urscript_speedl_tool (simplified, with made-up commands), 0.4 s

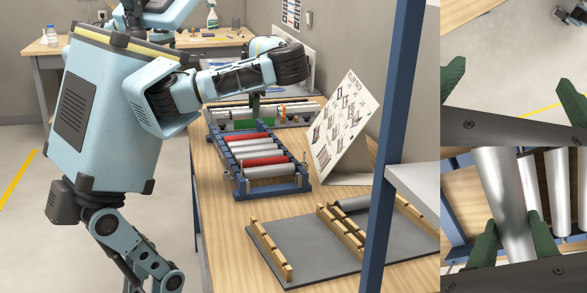R 104 516 1444, -1 100 -1, 20 -1 -98, 35. L -244 417 1825, 0 100 0, -53 0 -85, 110. Base. Camera 682, -1 41 91, 100 2 0

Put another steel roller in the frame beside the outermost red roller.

right: speedl(in_tool([-0.048, -0.166, 0.087, 0.00, 0.01, -0.02]), a=5)
right: rq_move(194)
left: speedl(in_tool([0.000, 0.000, 0.000, 0.00, 0.00, 0.00]), a=5)
left: rq_move(0)
set_base([0.000, 0.000, 0.000])
